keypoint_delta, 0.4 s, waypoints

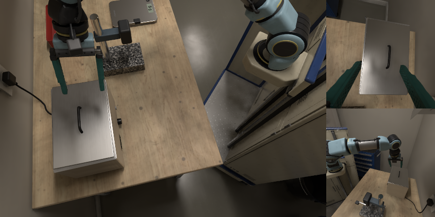R -193 494 269, -7 91 -41, -96 -16 -21, 80. Camera 800, 2 92 39, 100 -3 0

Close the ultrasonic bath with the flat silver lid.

R512485505500500502500501501
